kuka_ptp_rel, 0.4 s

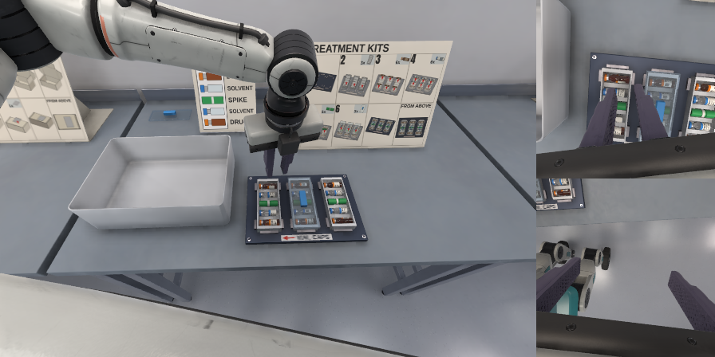R joints 147 72 -105 119 -54 115 -127, 290 -329 322, 0 0 -100, 0 -100 0, 128. L joints 107 17 -106 99 94 -79 106, 463 49 112, 16 7 -98, 43 -90 1, 26. Torso joints 385. Base. Head 10 52. Camera 144 13 487, 60 11 -79, 17 -98 0

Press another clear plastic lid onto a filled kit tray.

R: PTP_REL {A1 -0.01, A2 0.11, A3 -0.02, A4 0.10, A5 -0.04, A6 -0.02, A7 -0.01}
L: PTP_REL {A1 2.28, A2 12.53, A3 -1.21, A4 -3.51, A5 4.01, A6 -3.66, A7 1.66}
L: GRIP(30.0)
